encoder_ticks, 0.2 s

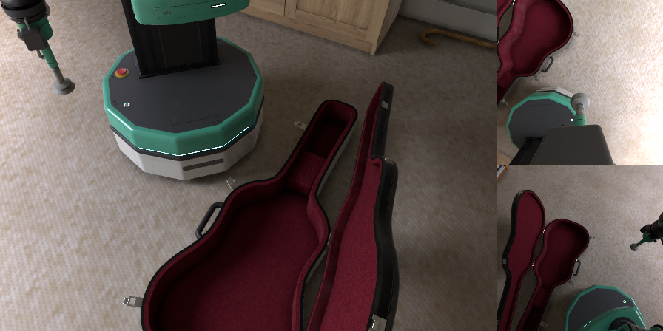R joints 43 11 16 99 0 54 -43, 362 -279 580, 0 0 -100, 0 -100 0, 40. Torso joints 291. Camera 1090 -82 1153, -58 17 -80, 28 96 0
2535,2179,2226,3175,2048,2661,1561,40,291

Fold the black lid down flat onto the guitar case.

2535,2175,2223,3173,2048,2669,1561,40,266
